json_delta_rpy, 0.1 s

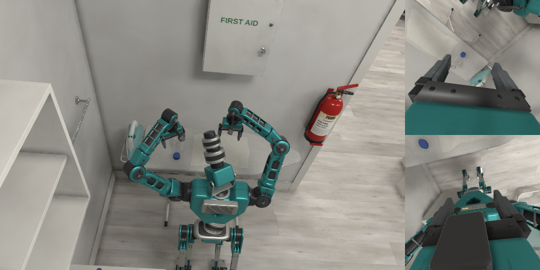R 282 -30 1344, 0 0 -100, 0 -100 0, 94. L 228 258 1337, 12 -10 -99, -46 88 -14, 94. Camera -798 196 2576, 66 -5 -75, 2 -100 9

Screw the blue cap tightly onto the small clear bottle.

{"left": {"position": {"x": 4.4, "y": 18.3, "z": -5.9}, "rotation": {"roll": -2.6, "pitch": -0.5, "yaw": 7.3}}}
